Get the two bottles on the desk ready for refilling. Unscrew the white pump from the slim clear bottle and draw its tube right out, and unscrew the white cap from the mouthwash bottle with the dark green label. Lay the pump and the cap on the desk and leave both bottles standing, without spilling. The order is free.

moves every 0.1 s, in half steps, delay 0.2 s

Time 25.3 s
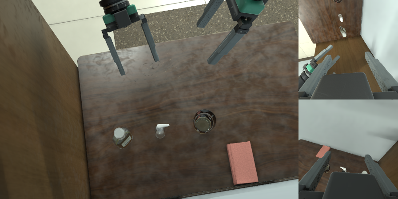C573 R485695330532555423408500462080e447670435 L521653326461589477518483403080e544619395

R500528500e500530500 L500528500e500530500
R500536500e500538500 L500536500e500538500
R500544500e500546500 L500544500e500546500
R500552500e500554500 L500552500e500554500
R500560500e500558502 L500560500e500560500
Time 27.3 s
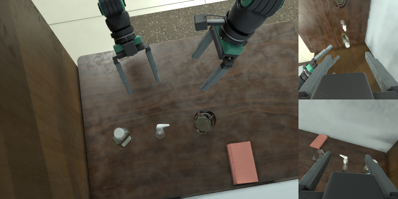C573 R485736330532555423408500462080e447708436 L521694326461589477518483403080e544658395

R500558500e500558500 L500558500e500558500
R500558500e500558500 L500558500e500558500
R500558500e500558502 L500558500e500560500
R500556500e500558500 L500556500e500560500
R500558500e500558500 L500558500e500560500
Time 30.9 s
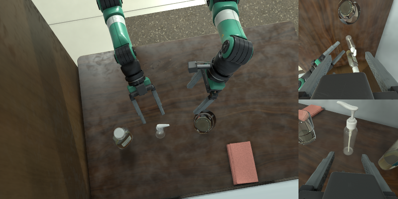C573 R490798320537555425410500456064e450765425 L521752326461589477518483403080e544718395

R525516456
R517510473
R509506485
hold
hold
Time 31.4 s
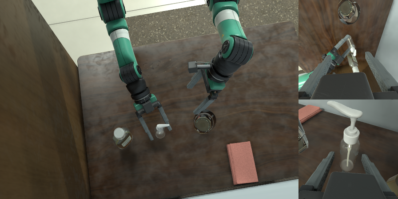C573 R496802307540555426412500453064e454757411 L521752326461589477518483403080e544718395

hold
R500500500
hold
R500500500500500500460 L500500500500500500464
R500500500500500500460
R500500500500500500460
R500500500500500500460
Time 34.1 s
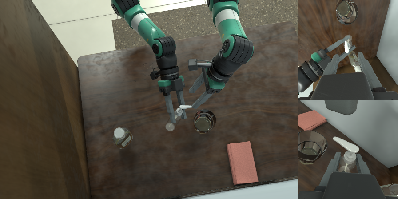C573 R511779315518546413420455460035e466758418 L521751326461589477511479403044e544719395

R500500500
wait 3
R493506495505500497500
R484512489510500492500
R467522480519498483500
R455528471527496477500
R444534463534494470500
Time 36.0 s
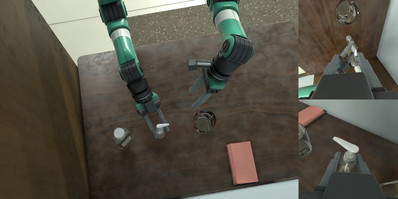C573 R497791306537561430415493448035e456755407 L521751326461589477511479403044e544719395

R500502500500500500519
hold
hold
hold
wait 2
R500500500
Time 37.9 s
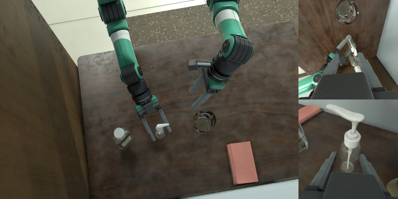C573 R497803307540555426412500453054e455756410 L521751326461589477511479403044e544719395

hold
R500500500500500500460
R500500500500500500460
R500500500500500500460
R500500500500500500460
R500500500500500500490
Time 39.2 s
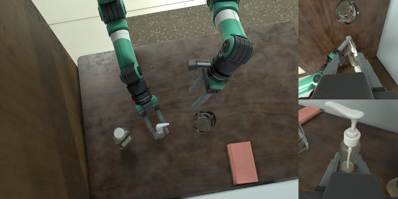C573 R497800307539554426412499453034e455757411 L521751326461589476512479403044e544719395

R560414536471502545500 L500500500504494503500
R564412538466502549500 L500500500504494501500
R557422533467504545500 L500500500502494500500
R542440526473502534500 L500500500502494500500
R527462517482502521500
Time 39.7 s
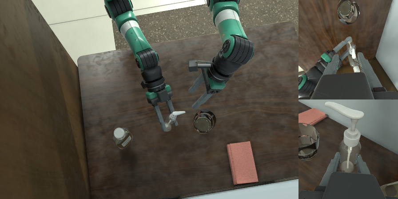C573 R506787312527552419415473454034e461759416 L521752326461589477516482403044e544718395

R515480509
hold
hold
hold
hold
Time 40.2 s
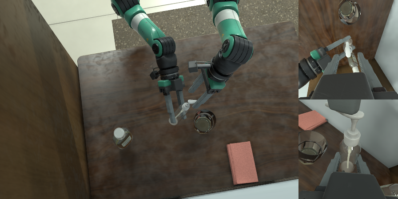C573 R511779315518546413420455460034e466759419 L521752326461589477518483403044e544719395

L496508497
L493516495498500502500
L483534491
L478546488498502502500
L476552485
L478548486
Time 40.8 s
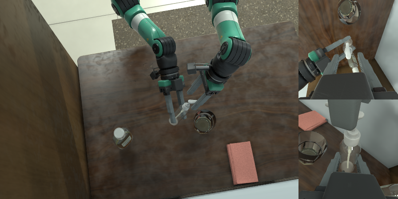C573 R511779315518546413420455460034e466759418 L520755325461589476518482403044e544720396

L486538489498500500500
L489524492
L495514495
hold
hold
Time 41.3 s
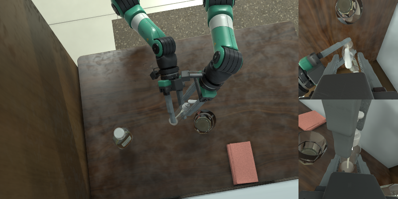C573 R511779315518546413420455460034e466759418 L516763323461589476518481403044e541721396

hold
L500500500500500500460
L500500500500500500460
L500500500500500500460
L500498500500500500460
hold
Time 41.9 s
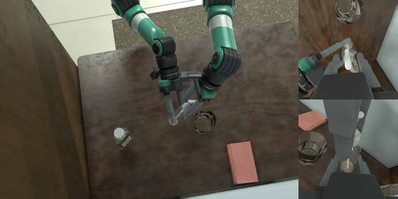C573 R511779315518546413420455460034e466759418 L516763323461589476518481403027e541721396

hold
L500500500502496502500
L500498500509480506500
L500498500520456514500
R498500500500502500500 L500496500532424522500
L500496500543398529500
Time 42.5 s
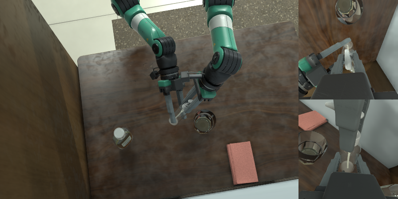C573 R512779315519546413421455459034e466759418 L516763323461589476522483404021e541721396

L500498500551384534500
L502498500554378537500
L502498500554376537500
L502498500554374537500
L502498500554374537500
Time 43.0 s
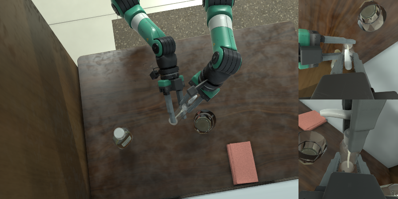C573 R511778315518546413421455460034e466759418 L516763323461589476574515434021e541721396

L500498500554374537500
L500498500554376537500
L502496500554376537500
L502496500554376537500
L502496500554374537500
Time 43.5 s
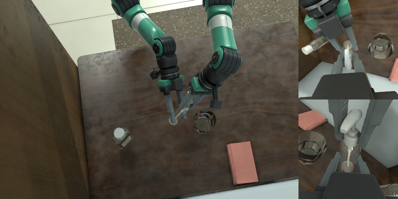C573 R511778315518546413421454460034e466758418 L516763323461589476587544522021e541721396

L502498500554374537500
L500498500554374537500
L500498500554376537500
L500498500554376537500
L502496500552376536500
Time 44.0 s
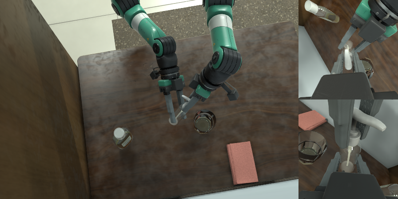C573 R511778315518546413421454460034e466759419 L516763323461589476516532593021e541720396

L502496500552374536500
L502498500554374537500
L500498498552378536500
L500498498547392531500
L500498498538412525500
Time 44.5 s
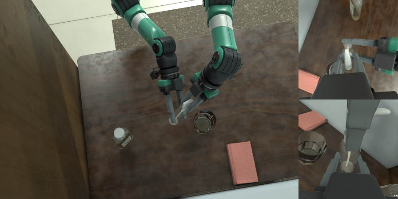C573 R511778315518545413421454460034e466759419 L516763323461589477435492576021e541720396

L500498500523442517500
hold
hold
hold
L502498498
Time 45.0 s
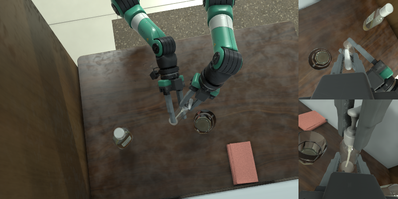C573 R511778315518545413421454460034e466759419 L516763323461589477411470534021e541720396

hold
hold
hold
L500498498500500500527
hold
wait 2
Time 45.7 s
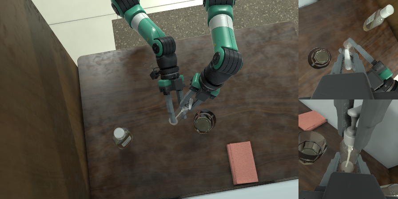C573 R511778315518546413421454460034e466759419 L516763323461589477411469533021e541720395

hold
hold
L505490505496504499500
L513472508493512497500
L522454514485532491500
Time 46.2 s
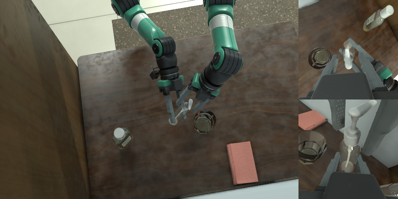C573 R511779315518546413420455460034e466759418 L517762323461589476411469533048e541720396

L525442517477556483500
L524446515466582477500
L516464511455602471500
L509482506449616466500
L502494502446624463500
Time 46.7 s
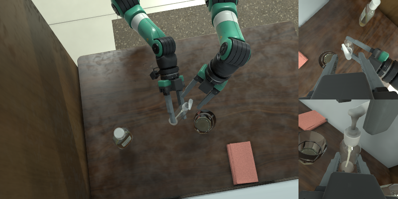C573 R511779315518546413420455460034e466759418 L521753325461589476424483563048e543720396

L500498500446626463500
L500498500446626463500
L500500500446626463500
L500500500444626463500
L500500500444628463500
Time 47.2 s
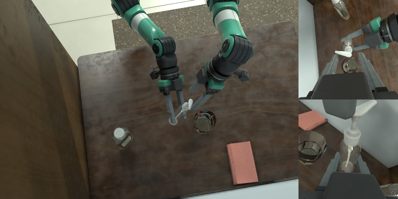C573 R511779315518546413420455460034e466759418 L521752326461589476507529595048e544719395

L500500500444628463500
L500500500446628463500
L500500500445626465500
L500500500445626465500
L500500500444626465500
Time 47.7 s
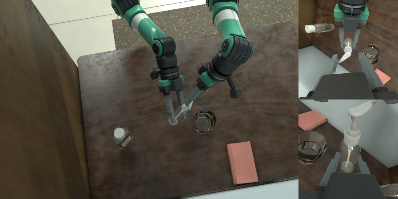C573 R511779315518546413420455460034e466759418 L521752326461589476576546547048e544719395

L500500500444626463500
L500500500444628463500
L500500500446628463500
L500500500446628463500
L500500500445626465500
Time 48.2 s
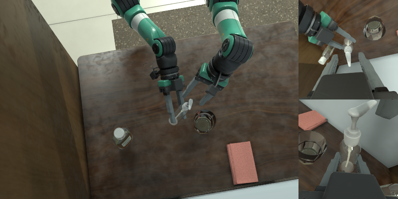C573 R511779315518546413420455460034e466759418 L521752326461589475582522447048e544720396

L500500500444626465500
L500500500444626465500
L500500500444626463500
L500500500446626463500
L500500500446628463500
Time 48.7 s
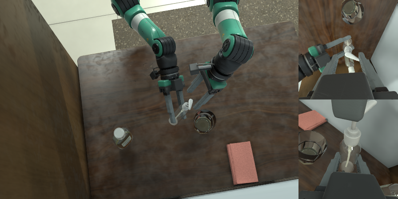C573 R511779315518546413420455460034e466759418 L521752326460588475520482404048e544720396

L500500500446628463500
L500500500444628463500
L494512497445622465500
L485532491449616466500
L478550486458596472500
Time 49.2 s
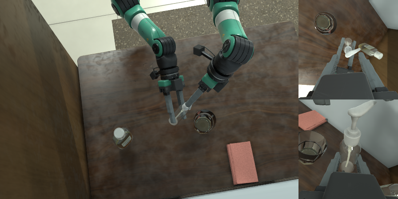C573 R511779315518546413420455460034e466759418 L521752326460589476437455437048e544719395

L475556483471568480500
L480548486482540488500
L485534491
L491520494
hold
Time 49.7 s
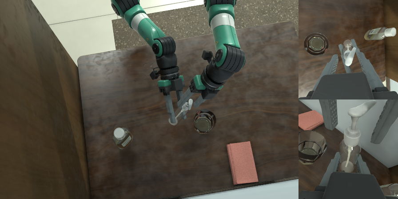C573 R511779315518546413420455460034e466759418 L517761323460589476410457491048e542720396

hold
hold
hold
L500500500500500500460
L500500500500500500460
L500500500500500500460
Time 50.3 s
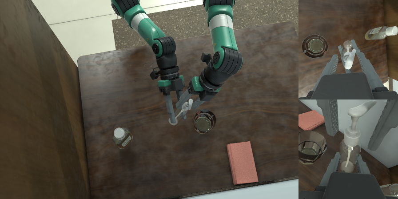C573 R511779315518546413420455460034e466759418 L516763323460589476410458493048e541721396

L500500500500500500470
hold
hold
L500500500506488503500
L502498500515470509500
L502498500525442517500
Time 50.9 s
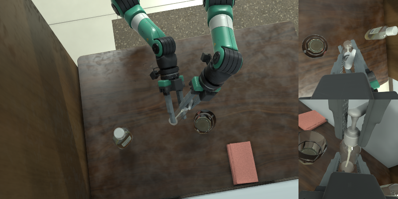C573 R511779315518546413420455460034e466759418 L516763323460589476410458492021e541721396

L502498500538414525500
L502498500545394531500
R500500500 L500498500551384534500
L500498500553380534500
L500498500555378535500
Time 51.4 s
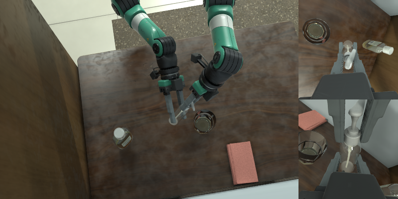C573 R511778315518546413421454460034e466758418 L517762323460589476431454444021e542721396

L500498500554378537500
L500498500552378536500
L500498500552378536500
L500498500552378536500
L500498500552378536500
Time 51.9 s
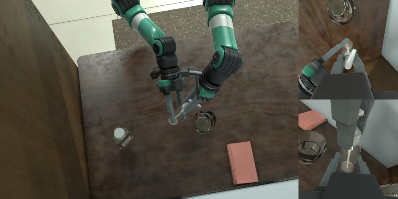C573 R511778315518546413421454460034e466758418 L517762323461589476509477403021e541721396

L500498500552378536500
L500498500552378536500
L500498498552378536500
L500498498552378536500
L500498498552378536500
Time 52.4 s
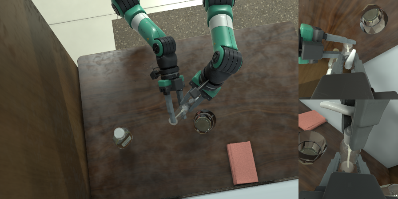C573 R511778315518546413421454460034e466758418 L517762323461589476579519442021e541721396

L502496498550376536500
L502494500550376536500
L504492501547386533500
L504490501542402528500
L504490501530428522500
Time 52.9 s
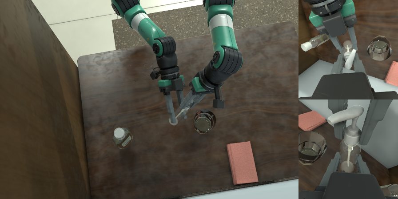C573 R512778315518545413421454460034e466759419 L517762323461589476581545537021e541720396

hold
L502498500507480505500
hold
hold
hold
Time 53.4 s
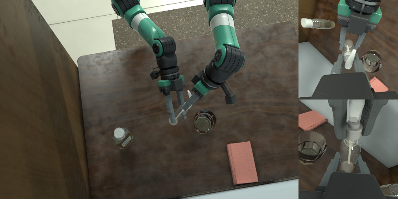C573 R511779315518546413420455460034e466758418 L517760323461589476560545566021e542720396

R498504498 L502496502
R494512497 L504490503
R489524494 L509480506
R485534491 L513470508
R482542488 L516462511
R480546486 L518458514
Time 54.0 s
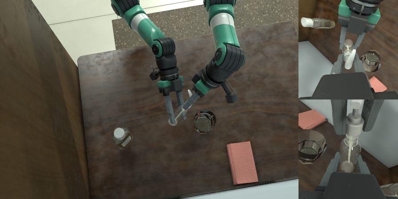C573 R510781315518546413420455460034e465759418 L518759324461589475560545566021e542721396

R478550486 L520456514
R478548486 L520456512
R480544488 L517464509500502500500
R481536490503500496500 L512478510498508500500
R479530490510500488500 L508512514489526502500
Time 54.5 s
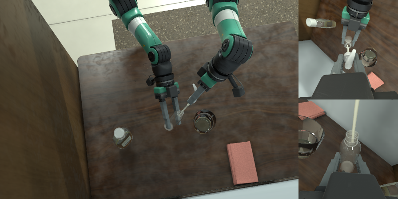C573 R506790312518546413420455460034e463759418 L522750326461589475560545566021e545719395

R474524487519500475500 L503550517478546506500
R468522484528500458500 L499592528460570509500
R463520481534500447500 L495618538443588512500
R465520481532498447500 L494628552426596513500
R470522484527498454500 L492626562416594513500
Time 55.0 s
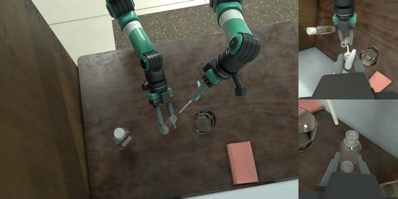C573 R502795310523550417416467457034e461759416 L523755329454585476571552548021e548725398

R482526488518498469500 L491612570406584511500
R489530494 L492600574400574510500
R496526497505500493500 L493584578393562504500
R498520500 L495570580390550502500
L497556581387536495500
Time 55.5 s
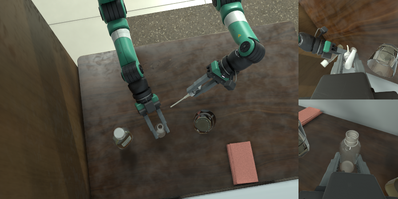C573 R497800307539555426412499453034e455757410 L522779340430564469571562468021e553750417

L499548579390524491500
L502550567407512489500
L505556552429506489500
L504564531457502492500
L501568514
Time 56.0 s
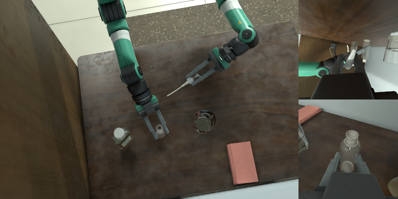C573 R496803307539555426412501453034e455757410 L522792357420533449557512419021e550766445

L501560504
L500546502
L500530500
L500518500
hold
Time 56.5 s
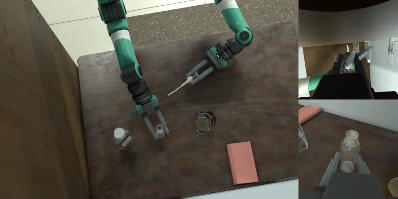C573 R496803307539555426412501453034e455757410 L522803360420527446556500417021e551766446

L500504500
hold
hold
R500502500500500500540 L500502500500500500540
R500502500500500500540 L500502500500500500540
R500502500500500500540 L500502500500500498540
